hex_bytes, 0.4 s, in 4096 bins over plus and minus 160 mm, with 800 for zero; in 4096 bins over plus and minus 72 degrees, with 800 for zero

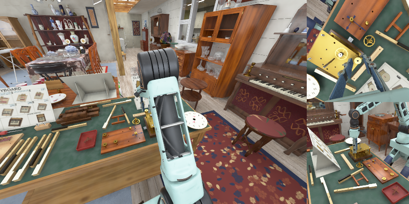R -52 482 586, 0 100 0, -94 0 34, 39. Base. Camera 603, 0 58 81, 100 0 0

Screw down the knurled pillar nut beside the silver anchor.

7FD7FD8028017FD5D6B7D800800800
